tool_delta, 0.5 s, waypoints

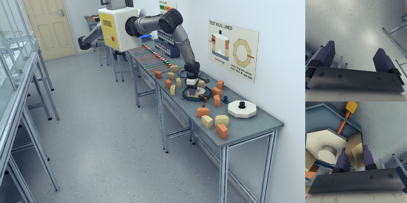R 180 724 1406, 0 100 0, -44 0 -90, 32. L -418 754 2354, 0 100 0, 89 0 -46, 94. Base. Camera 1636, -6 48 88, 99 12 0

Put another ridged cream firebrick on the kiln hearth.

R500501501500500500513 L500500500 B500500500
